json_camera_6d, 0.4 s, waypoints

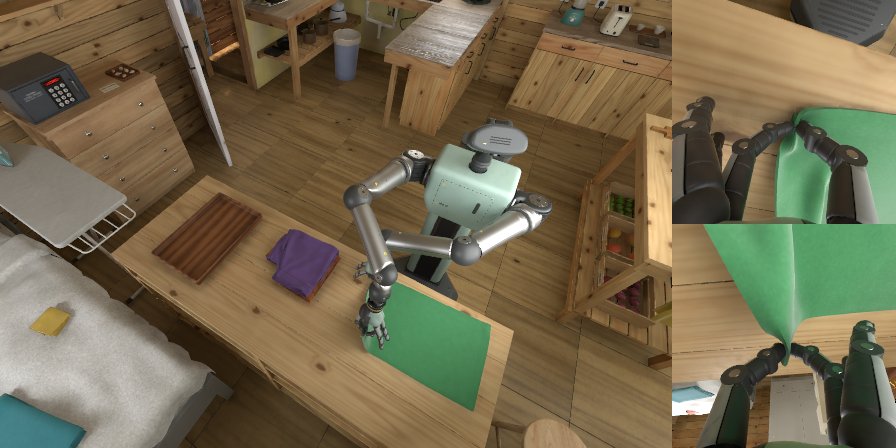R 112 409 1196, -16 79 59, 86 40 -31, 0, tips 0 -6 145, 23 85 143, 0 11 146, -23 78 145. L 170 247 1439, -5 59 81, 94 30 -17, 1, tips 0 23 143, 23 -82 143, 0 4 143, -23 -80 144. Base. Camera 1312, 2 -60 -80
{"right": {"position": [0.112, 0.409, 1.196], "rotation": [0.480, -0.462, 0.745, 0.863, 0.403, -0.306], "gripper": 0.000, "thumb": [0.000, -0.006, 0.145], "index": [0.023, 0.085, 0.143], "middle": [0.000, 0.011, 0.146], "ring": [-0.023, 0.078, 0.145]}, "left": {"position": [0.170, 0.247, 1.439], "rotation": [0.341, -0.751, 0.565, 0.939, 0.302, -0.166], "gripper": 0.001, "thumb": [0.000, 0.023, 0.143], "index": [0.023, -0.082, 0.143], "middle": [0.000, 0.004, 0.143], "ring": [-0.023, -0.080, 0.144]}, "base": [0.000, 0.000, 0.000]}

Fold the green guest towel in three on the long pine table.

{"right": {"position": [0.112, 0.410, 1.196], "rotation": [0.480, -0.462, 0.745, 0.863, 0.404, -0.305], "gripper": 0.000, "thumb": [0.000, 0.016, 0.132], "index": [0.023, 0.089, 0.140], "middle": [0.000, -0.021, 0.128], "ring": [-0.023, 0.078, 0.145]}, "left": {"position": [0.171, 0.246, 1.439], "rotation": [0.342, -0.752, 0.564, 0.938, 0.305, -0.162], "gripper": 0.000, "thumb": [0.000, 0.003, 0.136], "index": [0.023, -0.078, 0.145], "middle": [0.000, 0.027, 0.126], "ring": [-0.023, -0.078, 0.145]}, "base": [0.000, 0.000, 0.000]}
